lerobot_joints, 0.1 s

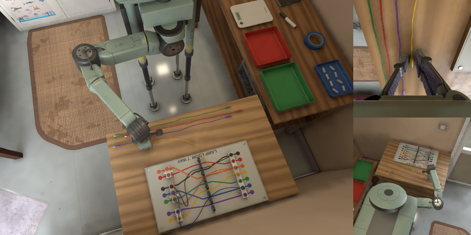R joints 88 99 -90 116 -81 86 -63, 609 -218 23, 0 0 -100, 100 1 0, 19. Torso joints 591. Base. Camera 851 -136 1038, -31 8 -95, 26 96 0
{"j1.pos": 87.9, "j2.pos": 99.1, "j3.pos": -89.8, "j4.pos": 115.7, "j5.pos": -81.5, "j6.pos": 86.3, "j7.pos": -63.3, "grip.pos": 16, "t1.pos": 591.5, "forward.pos": 0.0, "left.pos": 0.0, "turn_left.pos": 0.0}

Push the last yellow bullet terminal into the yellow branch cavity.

{"j1.pos": 87.9, "j2.pos": 98.7, "j3.pos": -90.4, "j4.pos": 115.8, "j5.pos": -82.1, "j6.pos": 85.9, "j7.pos": -63.2, "grip.pos": 12, "t1.pos": 591.5, "forward.pos": 0.0, "left.pos": 0.0, "turn_left.pos": 0.0}
